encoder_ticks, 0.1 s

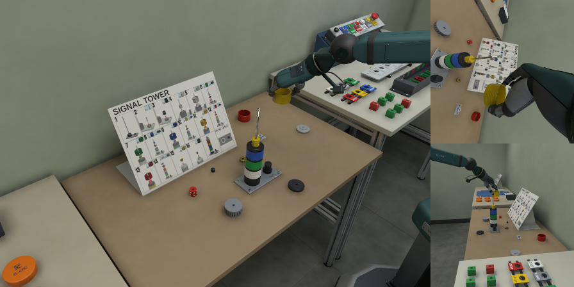R joints 56 5 98 27 -49, 370 -487 310, -18 -54 -82, 95 -32 0, 33, tips 15 13 124, 15 78 125, 7 44 63. Torso joints 480. Base. Camera 954 272 827, -34 -72 -61, -91 42 1
2685,2110,3166,2358,1489,33,15,13,124,15,78,125,7,44,63,480,0,0,2048

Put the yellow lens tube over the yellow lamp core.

2643,2126,3081,2428,1490,18,16,28,122,17,62,122,7,44,63,480,0,0,2048
